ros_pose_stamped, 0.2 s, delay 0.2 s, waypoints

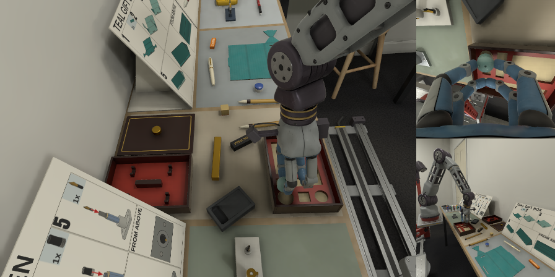R 566 -271 62, -7 30 -95, 1 -95 -30, 26, tips 18 -21 146, 18 21 146, -18 6 141, -18 -5 141. Base. Camera 703 7 566, 6 -62 -78, -100 0 -8
pose: {position: {x: 0.5665, y: -0.2714, z: 0.0625}, orientation: {x: -0.988, y: -0.012, z: 0.032, w: 0.150}}
gripper: {position: 0.0257}
thumb: {thumb_x: 0.0184, thumb_y: -0.0206, thumb_z: 0.1458}
index: {index_x: 0.0184, index_y: 0.0211, index_z: 0.1460}
middle: {middle_x: -0.0184, middle_y: 0.0058, middle_z: 0.1409}
ring: {ring_x: -0.0184, ring_y: -0.0054, ring_z: 0.1410}
base: {forward: 0.0000, left: 0.0000, turn_left: 0.000}

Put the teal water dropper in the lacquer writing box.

pose: {position: {x: 0.5615, y: -0.2641, z: 0.0441}, orientation: {x: -0.988, y: -0.010, z: 0.034, w: 0.153}}
gripper: {position: 0.0105}
thumb: {thumb_x: 0.0184, thumb_y: -0.0029, thumb_z: 0.1388}
index: {index_x: 0.0184, index_y: -0.0063, index_z: 0.1340}
middle: {middle_x: -0.0184, middle_y: -0.0033, middle_z: 0.1360}
ring: {ring_x: -0.0184, ring_y: 0.0036, ring_z: 0.1361}
base: {forward: 0.0000, left: -0.0003, turn_left: 0.000}
